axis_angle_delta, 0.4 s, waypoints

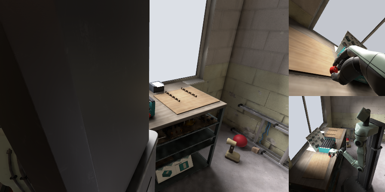R 279 -395 70, 16 -33 -93, 41 -83 37, 20, tips 20 35 149, 31 76 151, 8 72 150, -14 52 67. Base. Camera -248 176 633, 30 -85 -44, -94 -33 -1

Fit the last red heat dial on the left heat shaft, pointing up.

position: -4.9 -2.0 -0.3; rotation: -0.01 -0.80 -0.60 15.5; gripper: 0.5; thumb: 0.1 1.4 -0.4; index: -0.1 -0.9 -0.3; middle: -0.1 -0.6 -0.3; ring: 0.0 -0.1 0.1
